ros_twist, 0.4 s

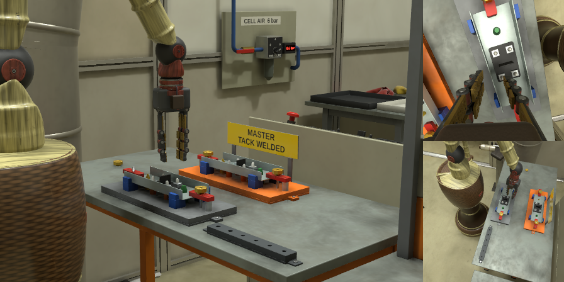R 471 44 124, 0 -2 -100, -100 2 0, 40. Base. Camera -263 -1592 530, 45 87 -20, 89 -46 0

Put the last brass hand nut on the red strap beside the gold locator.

twist: {linear: {x: 0.000, y: 0.165, z: -0.022}, angular: {x: -0.01, y: 0.00, z: 1.58}}
gripper: {position: 0.040}
cmd_vel: {linear: {x: 0.000, y: 0.000}, angular: {z: 0.000}}
